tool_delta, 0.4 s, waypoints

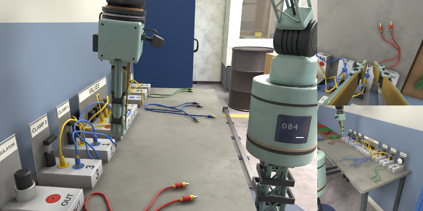R -98 232 576, -11 99 6, -2 6 -100, 23. Camera 1249, 0 31 95, 100 1 0

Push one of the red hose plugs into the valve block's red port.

R549511495501537490529
